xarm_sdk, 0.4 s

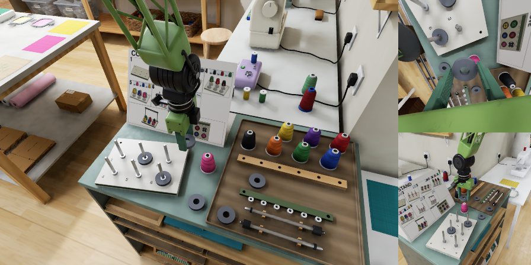R 818 1 157, 1 0 -100, 99 17 1, 51. Camera 435 -260 683, 60 34 -73, 44 -90 -6
arm.set_servo_cartesian([817.7, 1.3, 157.0, 179.6, 0.1, 99.8])
arm.set_gripper_position(413)

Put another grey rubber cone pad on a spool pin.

arm.set_servo_cartesian([799.0, 84.9, 157.3, 179.7, 0.0, 98.4])
arm.set_gripper_position(324)
